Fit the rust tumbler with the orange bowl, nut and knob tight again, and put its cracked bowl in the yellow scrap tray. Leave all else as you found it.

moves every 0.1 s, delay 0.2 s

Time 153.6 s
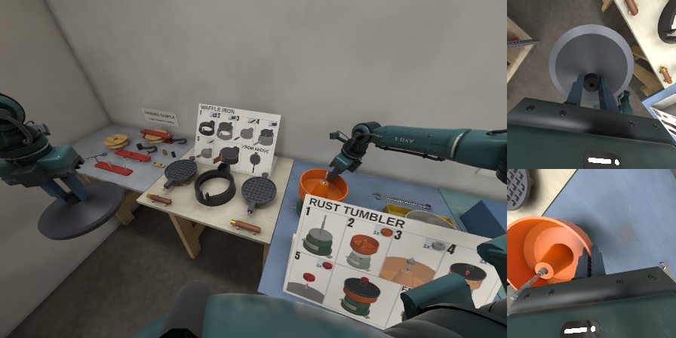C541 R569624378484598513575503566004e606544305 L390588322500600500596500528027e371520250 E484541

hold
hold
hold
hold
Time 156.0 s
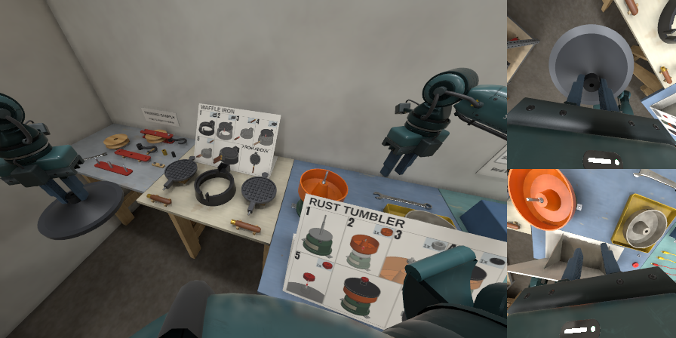C541 R588584342500600500598500517034e623542277 L390587322500600500596500528027e371520250 E484541

B500499499
B501497492
B502494479
B503490464
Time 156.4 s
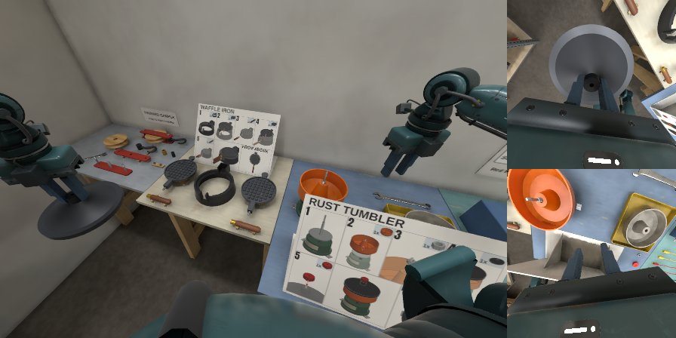C541 R588584343500600500598500518034e624542277 L390588322500600500596500528027e372520250 E484541

B504486451
B504482441
B504480434
B505479430
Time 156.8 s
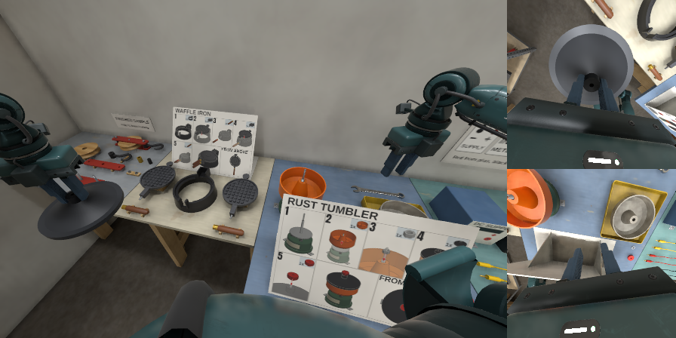C541 R588585342500600500598500518034e623542277 L390588322500600500596500528027e372520250 E484541

B505479429
B505480432
B504482438
B504485448
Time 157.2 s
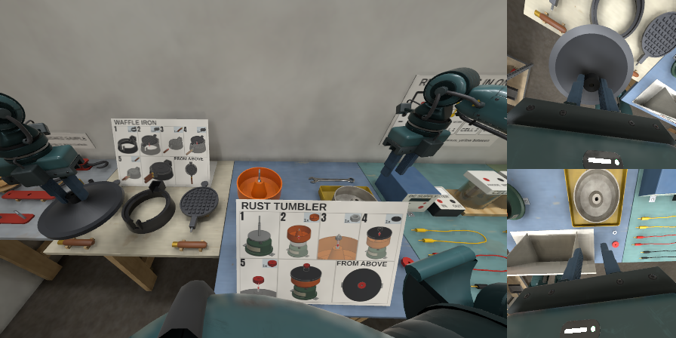C541 R588585342500600500598500518034e621542279 L390587322500600500596500528027e370520246 E484541

B503489459
B502492473
B501496488
hold
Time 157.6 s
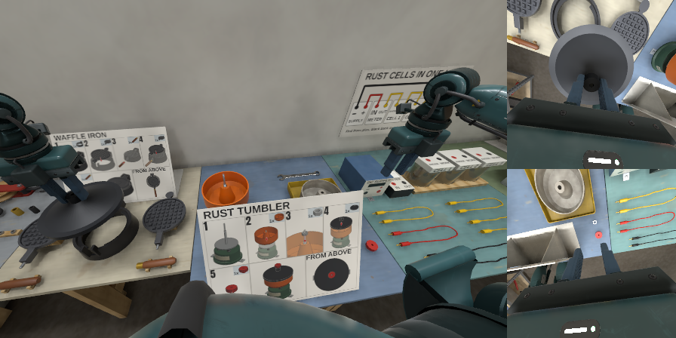C541 R588585342500600500598500518034e623542277 L390587322500600500596500528027e371520250 E484541

hold
hold
hold
R501501500
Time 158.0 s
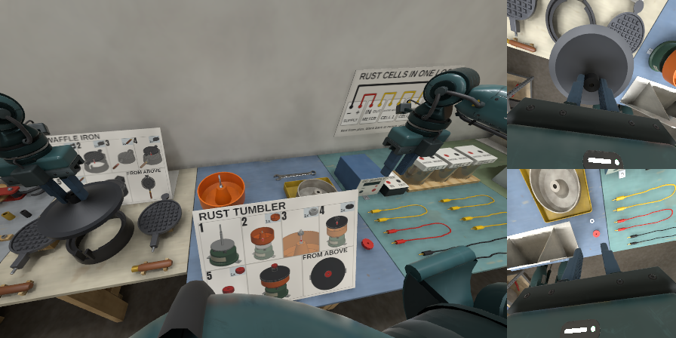C541 R588584343500600500598500518034e623542277 L390588322500600500596500528027e372520250 E484541

hold
hold
R500513500
R500528500
R501541500
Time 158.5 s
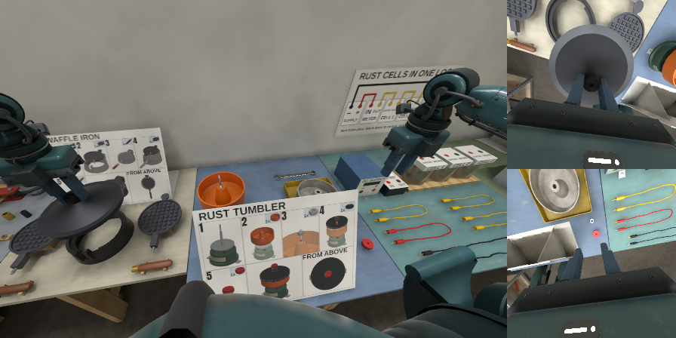C541 R588587343500600500598500518034e623542277 L390587322500600500596500528027e371520250 E484541

R501548500
R500552500
R500553500
R500553500
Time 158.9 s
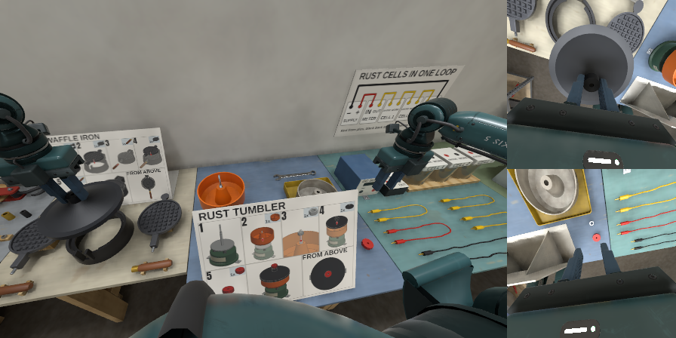C541 R588604342500600500598500518034e623543277 L390587322500600500596500528027e371520250 E484541

R500552500
R500552500
R500549501
R500538500
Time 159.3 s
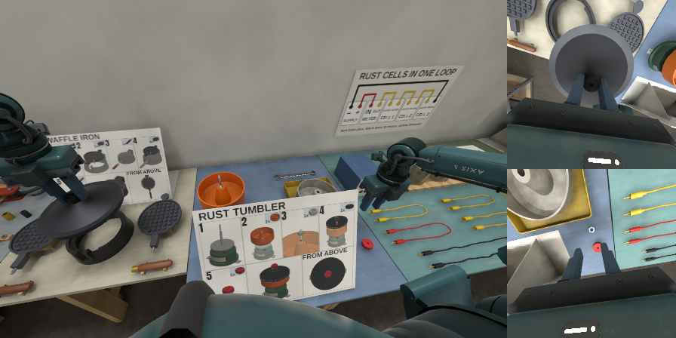C541 R588628342500600500598500518034e621544282 L390587322500600500596500528027e371520250 E484541

R501524500
R501513500
R500507500
hold
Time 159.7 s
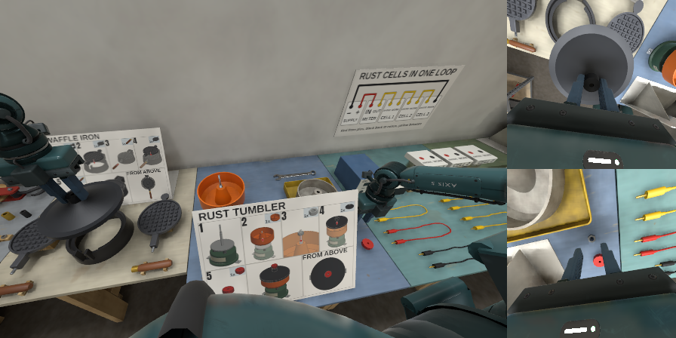C541 R588643342500600500598500518034e619546288 L390587322500600500596500528027e371520250 E484541

hold
R500500500
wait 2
R500510501500502500500
R500520501
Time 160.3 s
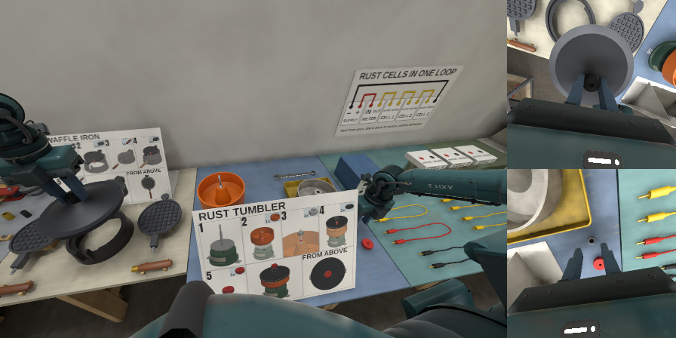C541 R588644343500600500599500517034e618546288 L390587322500600500596500528027e371520250 E484541

R499524501500501500500
R500522500
R500516500
R500510500
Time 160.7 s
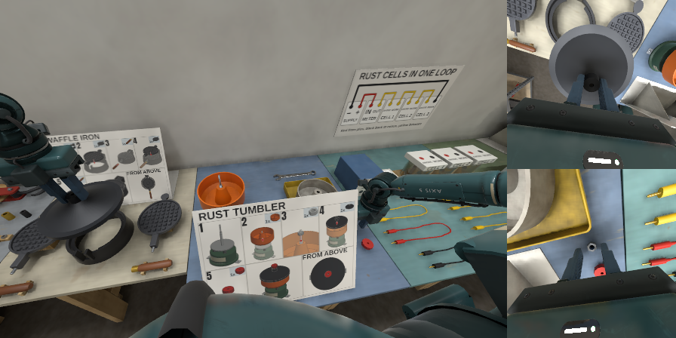C541 R588653343500600500599500515034e616549293 L390587322500600500596500528027e371520250 E484541

R500505500
R500503500
hold
hold
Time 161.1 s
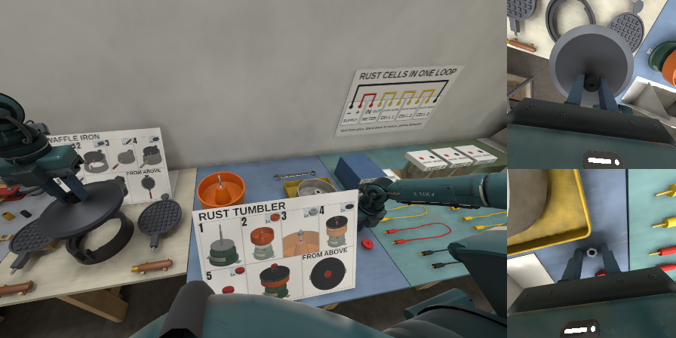C541 R588656343500600500599500515034e615550294 L390587322500600500596500528027e371520250 E484541

hold
hold
hold
R500500500500500500466
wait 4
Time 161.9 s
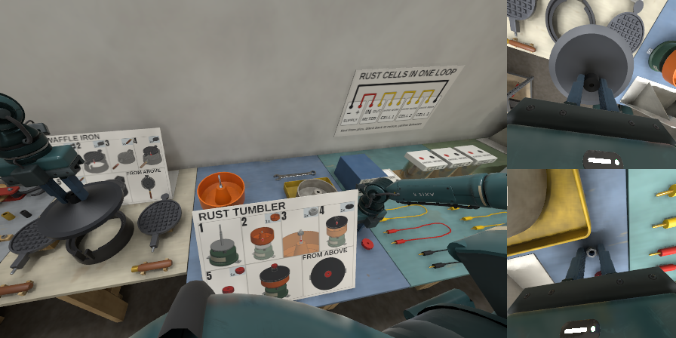C541 R588657343500600500599500515017e614550294 L390587322500600500596500528027e371520250 E484541

hold
R500493500
R500481500
R499467500
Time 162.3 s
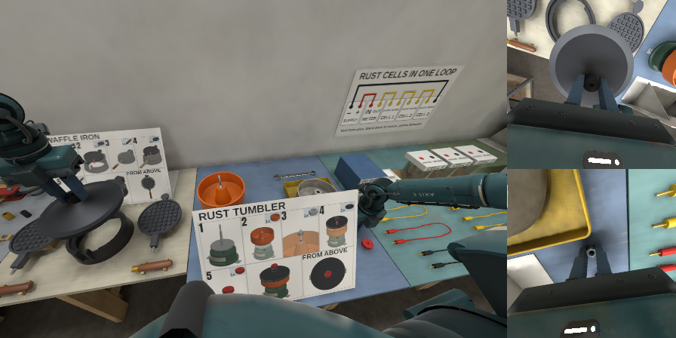C541 R588655343500600500599500515016e615550293 L390587322500600500596500528027e371520250 E484541

R499455500
R500449499
R500448499
R500447499
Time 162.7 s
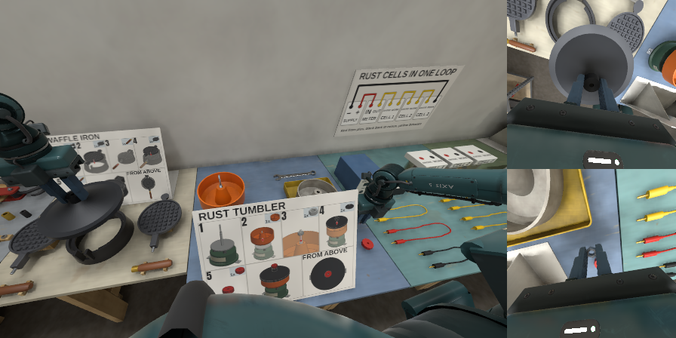C541 R588637343500600501599500515016e620545285 L390587322500600500596500528027e371520250 E484541

R500447499
R500447500
R500448500
R499448500
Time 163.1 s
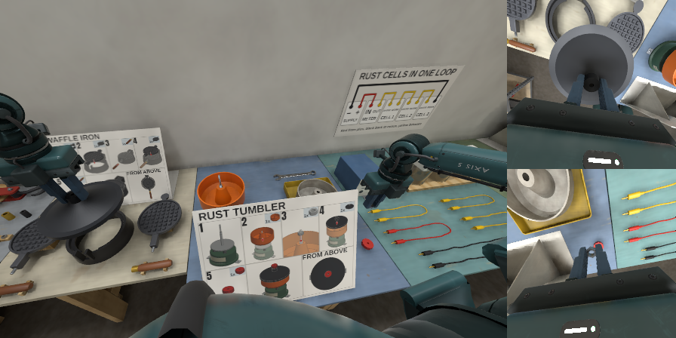C541 R588611343500600501599500515016e623543277 L390587322500600500596500528027e371520250 E484541

R498447500
R491453501499494500500
R480464502499484500500
R468476505500472499500
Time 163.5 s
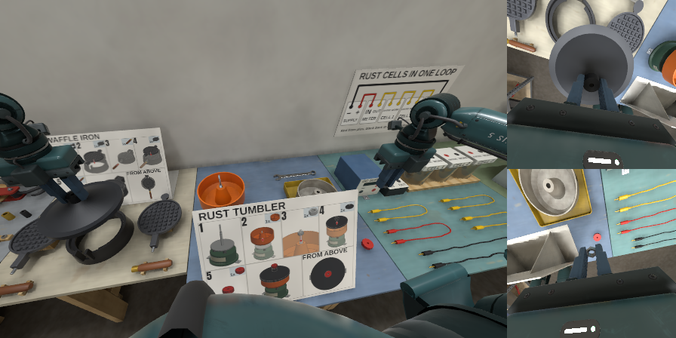C541 R585589343500600500597500522016e623542277 L390587322500600500596500528027e371520250 E484541

R456489507500460500500e487489529 Le500500500
R449497508500454500500e483486533
R448499508500454500500
R447501507500454500500
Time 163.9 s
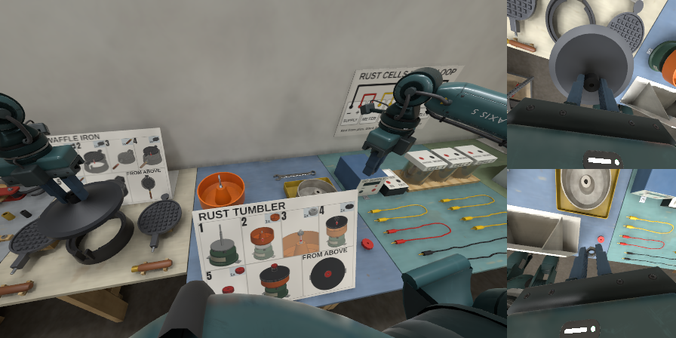C541 R568585345501600500574499568016e618538289 L390587322500600500596500528027e371520250 E484541

R447500507500454500500
R447500508500454500500
R448500508500454501500
R448500507500454501500e466491530
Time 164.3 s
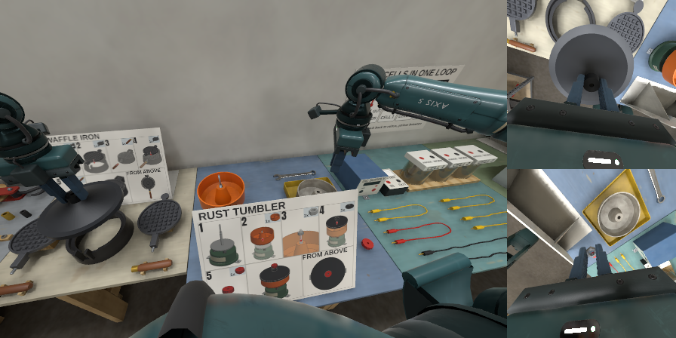C541 R542585349501600500503500600016e606533305 L390587322500600500596500528027e371520250 E484541

R447500508500453500500
R447499508500453500500
R448500508500454500500
R448500508501454500500
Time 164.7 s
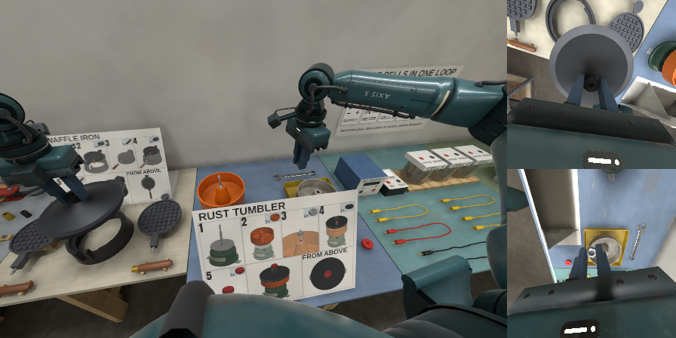C541 R522585352501600500444501583016e589531318 L390587322500600500596500528027e371520250 E484541

R448500507500454500500
R448500507500454500500e452497515
R448500508500453500500
R448499508501453500500
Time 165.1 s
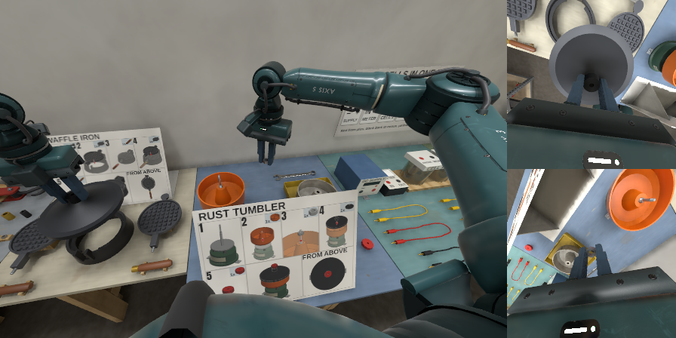C541 R496585355501600500402501518016e568531326 L390588322500600500596500528027e371520250 E484541

R448500507501454500500
R452504507500456500500
R459512506500459500500
R471520505500471501500
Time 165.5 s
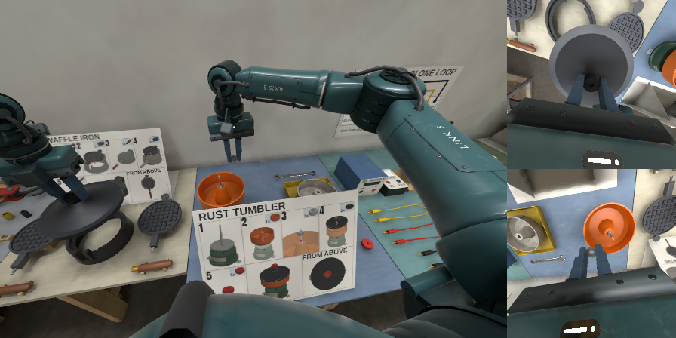C541 R476586358501600500409501459016e545532329 L390588322500600500596500528027e371520250 E484541

R484527503501487501500
R494527502501497500500
R499523501
R501516501500500500500
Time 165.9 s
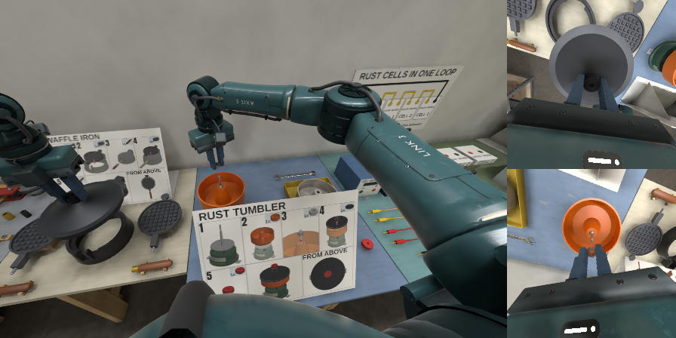C541 R467596359500600500423500436016e536538328 L390588322500600500596500528027e371520250 E484541

R501510500
R500505500
hold
hold
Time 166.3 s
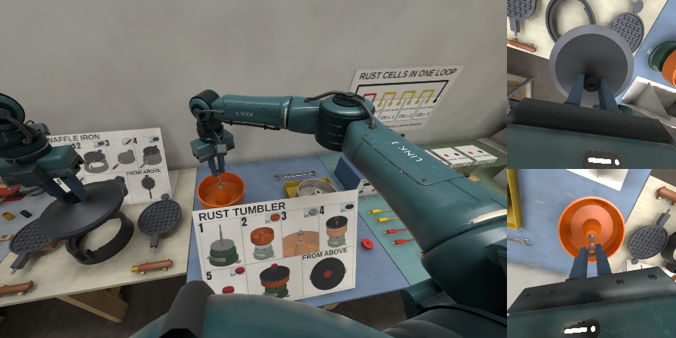C541 R467601359500600500423500436016e536541328 L390588322500600500596500528027e371520250 E484541

hold
R502505498
R502510496
R502513497
R501514500
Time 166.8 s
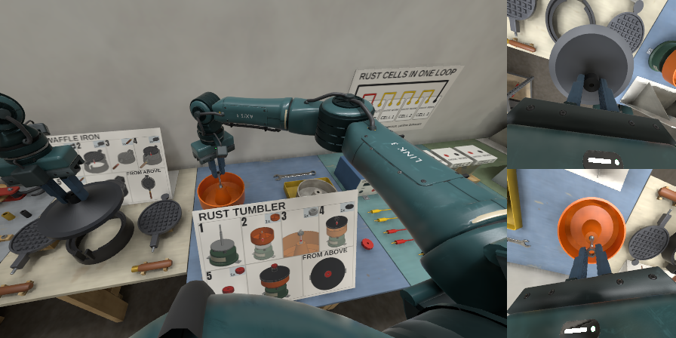C541 R468604358500600500423500436016e537542328 L390588322500600500596500528027e371520250 E484541

R500516500
R500515500
R500511500
R500506500
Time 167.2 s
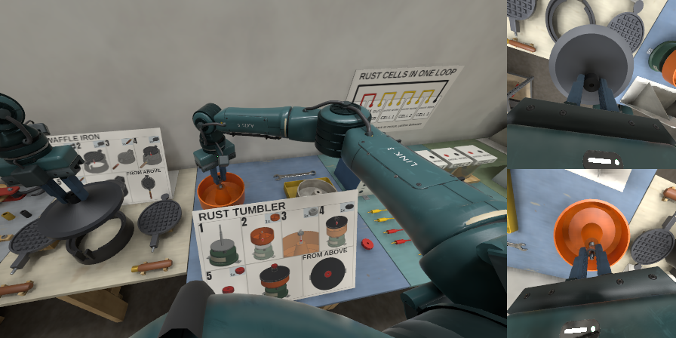C541 R468610358500600500423500436016e536545328 L390588322500600500596500528027e371520250 E484541

R500503500
hold
hold
hold
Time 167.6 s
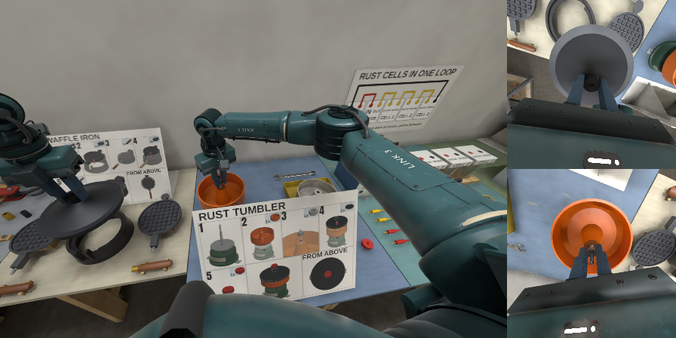C541 R468612358500600500423500436016e536546328 L390588322500600500596500528027e371520250 E484541

R500500500
R500502500
R500504500
R500505500
R500505501
R500505500
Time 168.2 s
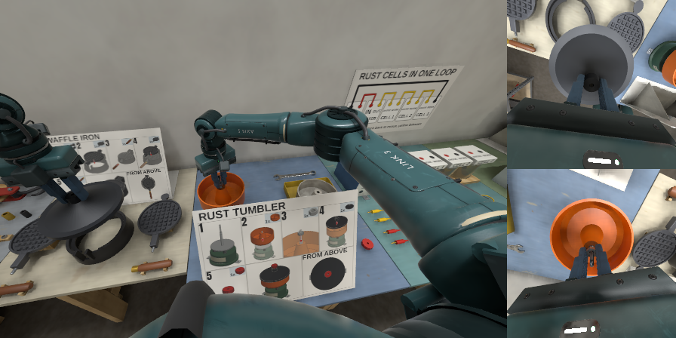C541 R468613358500600500423500436016e536547328 L390588322500600500596500528027e371520250 E484541

R500504500
R500500500
hold
hold
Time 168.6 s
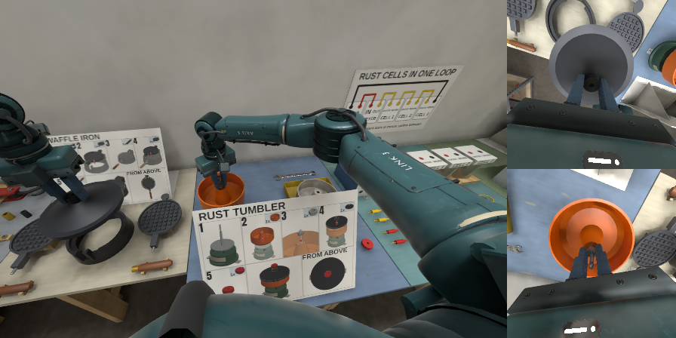C541 R468614358500600500423500436016e536547328 L390588322500600500596500528027e371520250 E484541

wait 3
R500500500500522501500
R500501500500544501500
R500501501500552501500
R500501501500553501500
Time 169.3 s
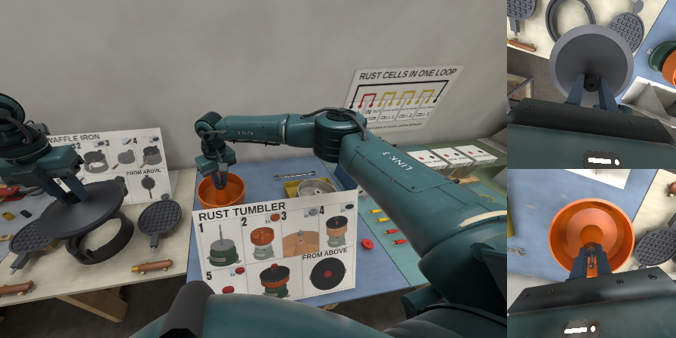C541 R468614358500600500411500455016e536547328 L390588322500600500596500528027e371520250 E484541

R500501501501553501500
R501501501501553501500
R501501501500553501500
R501501501500553500500
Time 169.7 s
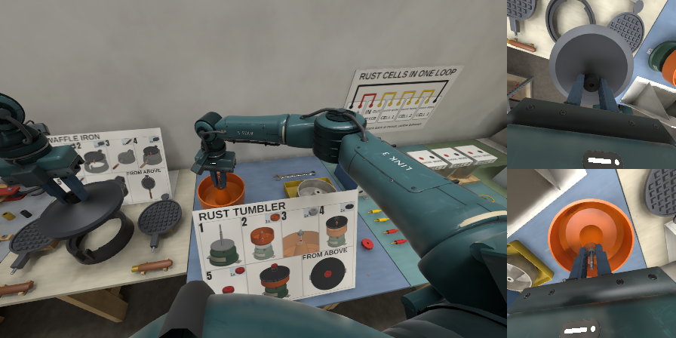C541 R467614358500600500409500542016e536547328 L390588322500600500596500528027e371520250 E484541

R501501501500553500500
R501501501500553501500
R502501501500553501500
R502501500500553500500
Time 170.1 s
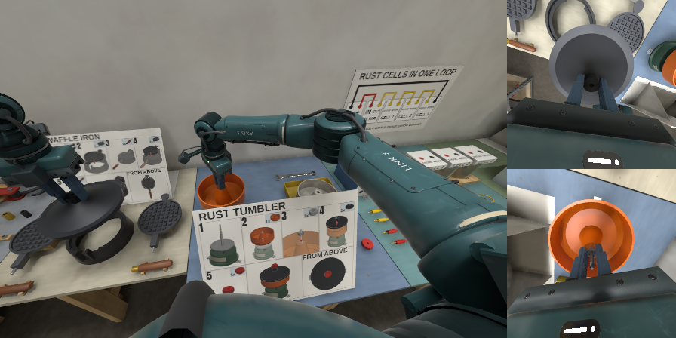C541 R467614358500600500468500595016e536548328 L390588322500600500596500528027e371520250 E484541

R502501500500553500500
R502501500500553500500
R502501500500553500500
R502501500500553500500e500497500
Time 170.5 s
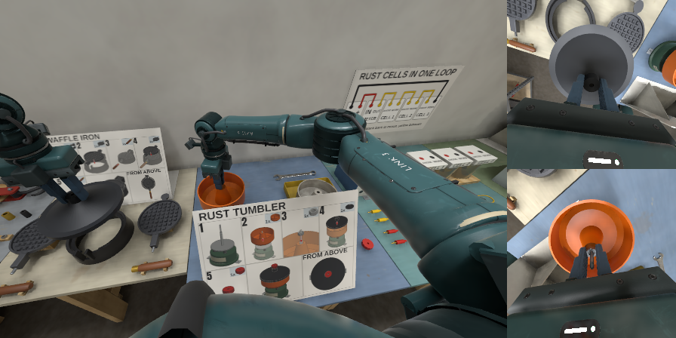C541 R467614358500600500537500593016e536548328 L390588322500600500596500528027e371520250 E484541

R501501499500553500500
R501501499500553501500
R501501499500553501500
R501501499500553501500
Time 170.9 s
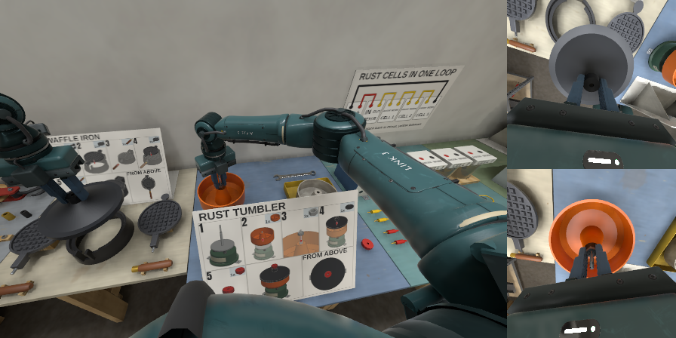C541 R467615359500600500592500538016e536547328 L390588322500600500596500528027e371521250 E484541

R500501499499553501500
R500501499499553501500
R500501499500553501500
R499501499500552501500
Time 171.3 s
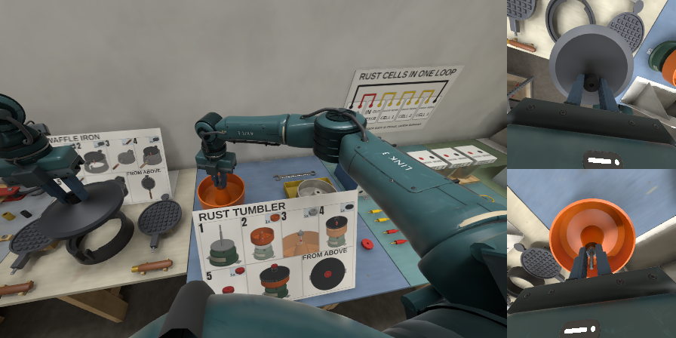C541 R468615359500600500587500450016e536547328 L390588322500600500596500528027e371521250 E484541

R499501500500553501500
R499501500500550501500
R499501500500531501500
hold
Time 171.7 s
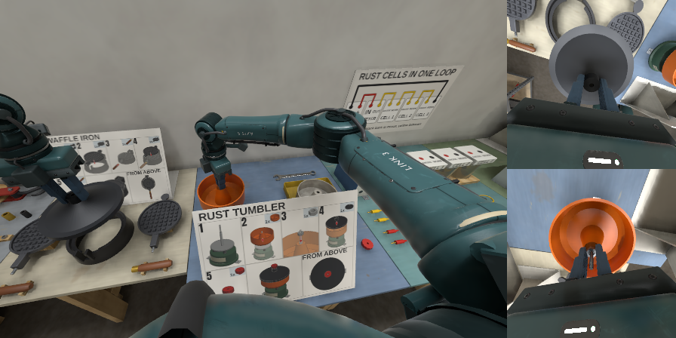C541 R468615358500600500527500404016e536547328 L390588322500600500596500528027e371521250 E484541

hold
R498501501500500501500
hold
hold
R500500500500500500500
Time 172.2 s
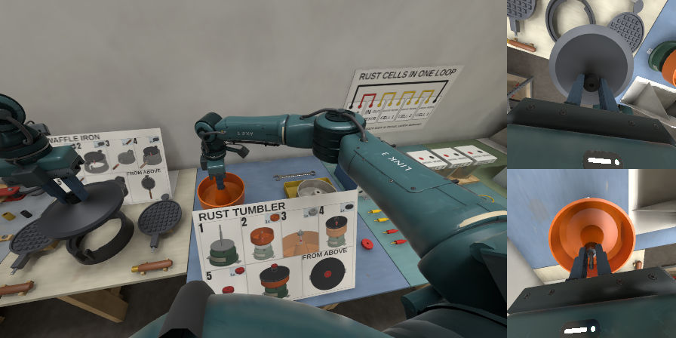C541 R468615359501600500517500401016e535547328 L390588322500600500596500528027e371521250 E484541

hold
hold
hold
R500500500500500500515
R500500500500500500510
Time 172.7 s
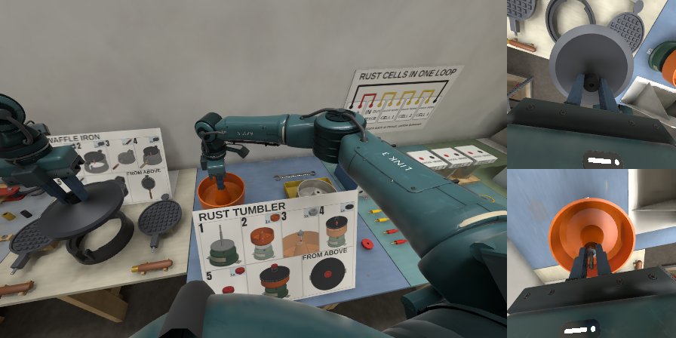C541 R468615358501600500517500401016e536547328 L390588322500600500596500528027e371521250 E484541

hold
hold
R500500500500498500500
R499500501500481500500
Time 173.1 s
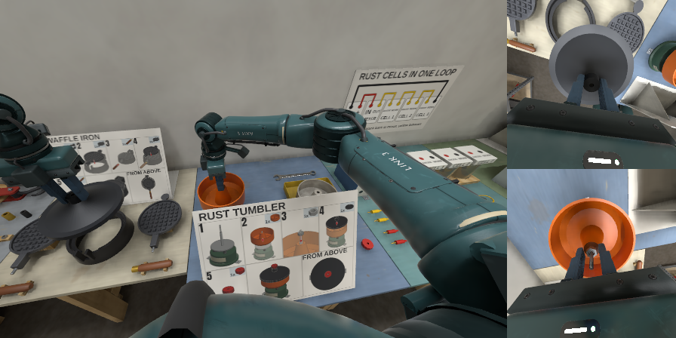C541 R468615358501600500517500401026e536547328 L390588322500600500596500528027e371521250 E484541

R498500501500460500500
R499500500500449500500
R500500499500447500500
R500500500500447500500
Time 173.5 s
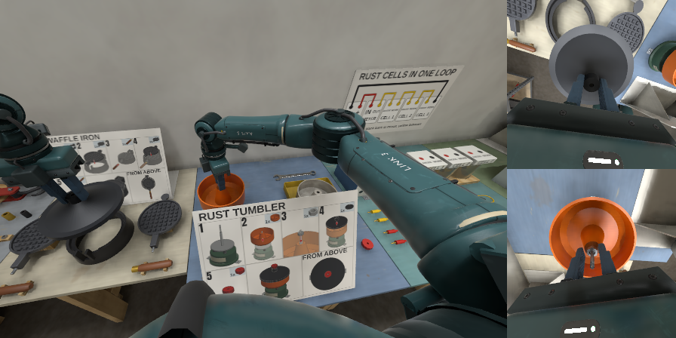C541 R467615358500600500570500428026e535548328 L390588322500600500596500528027e371521250 E484541

R500500500500447499500
R500500500500447499500
R500500500500447500500
R500500500500447500500
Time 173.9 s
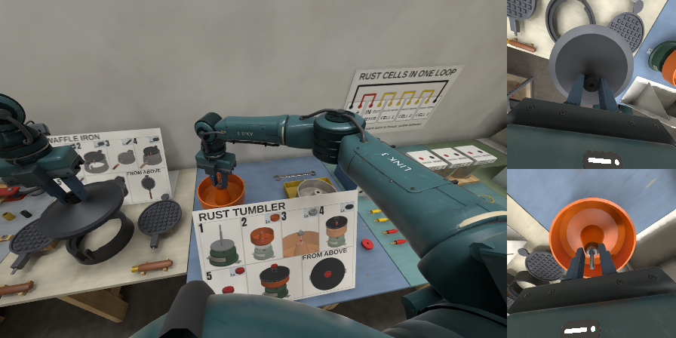C541 R467615358500600500600500500026e536548328 L390588322500600500596500528027e371521250 E484541

R500500500500447499500
R500500500500447499500
R500500500500447500500
R500500500500447500500
